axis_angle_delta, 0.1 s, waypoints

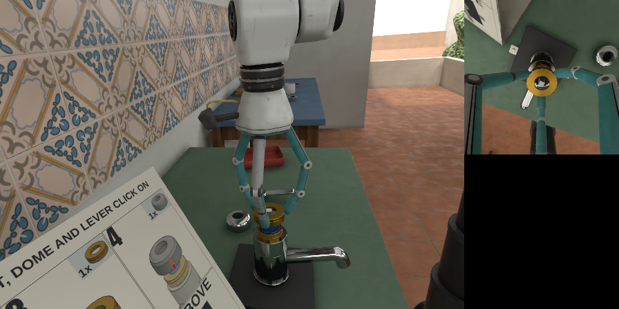R 496 33 147, 0 0 -100, -45 -89 0, 45, tips 0 -29 198, 26 14 199, -25 14 199. Base. Camera 596 433 426, -11 -92 -39, -98 15 -8

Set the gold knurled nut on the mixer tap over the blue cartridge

position: 0.0 0.0 -1.6; rotation: -0.01 -0.42 -0.91 0.2; gripper: 3.1; thumb: 0.0 1.4 -0.3; index: -1.7 -1.1 -0.6; middle: 1.9 -1.1 -0.5
base: 0.0 0.0 0.0
